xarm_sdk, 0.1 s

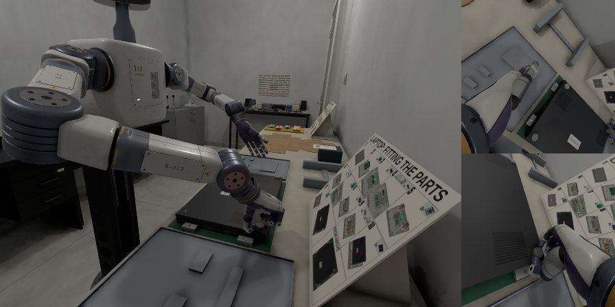R 605 -189 17, 2 2 -100, 63 78 3, 12, tips 19 28 107, 18 65 108, 7 45 70, -10 41 63, -22 40 56. L 465 256 111, 30 -81 -50, -54 -58 61, 30, tips 56 -104 74, 27 -143 97, 4 -154 102, -18 -145 97, -40 -123 85. Base. Camera 688 -690 380, -31 90 -30, 94 33 3
right.set_servo_cartesian([605.2, -188.7, 16.5, 178.5, 0.0, 140.8])
right.set_gripper_position(110)
right.move_thumb(19.1, 27.5, 106.6)
right.move_index(17.5, 65.1, 107.8)
right.move_middle(6.5, 44.7, 69.8)
right.move_ring(-9.8, 40.9, 62.6)
right.move_little(-21.7, 40.0, 56.3)
left.set_servo_cartesian([465.2, 256.3, 110.5, 129.4, -37.4, -6.3])
left.set_gripper_position(262)
left.move_thumb(55.9, -104.0, 74.1)
left.move_index(26.8, -143.4, 97.1)
left.move_middle(4.3, -153.7, 101.7)
left.move_ring(-17.7, -145.0, 97.4)
left.move_little(-39.7, -122.9, 85.3)
base.move(0.0, 0.0, 0.0)

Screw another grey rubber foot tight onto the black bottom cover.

right.set_servo_cartesian([606.0, -188.5, 16.9, 178.6, 0.0, 140.7])
right.set_gripper_position(123)
right.move_thumb(12.1, 27.5, 106.6)
right.move_index(24.5, 66.1, 107.8)
right.move_middle(6.5, 44.7, 69.9)
right.move_ring(-9.8, 40.9, 61.8)
right.move_little(-21.4, 40.0, 55.7)
left.set_servo_cartesian([465.4, 256.4, 110.4, 129.4, -37.4, -6.3])
left.set_gripper_position(261)
left.move_thumb(56.7, -104.0, 73.8)
left.move_index(26.9, -143.4, 97.2)
left.move_middle(4.3, -152.8, 102.6)
left.move_ring(-17.6, -144.7, 97.7)
left.move_little(-39.7, -122.5, 85.3)
